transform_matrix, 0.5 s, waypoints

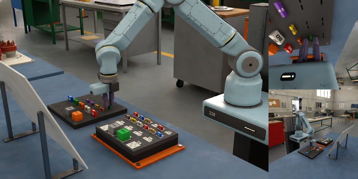R 564 -228 40, 0 0 -100, -100 -1 0, 14. Base. Camera 1204 792 537, -56 -75 -35, -80 60 -2
matrix: 0.007 -1.000 0.000 0.564 -1.000 -0.007 0.000 -0.228 0.000 0.000 -1.000 0.040; gripper: 0.014
base: 0.000 0.000 0.000

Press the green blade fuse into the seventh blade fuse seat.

matrix: 0.008 -1.000 0.001 0.566 -1.000 -0.008 0.000 -0.229 0.000 -0.001 -1.000 0.034
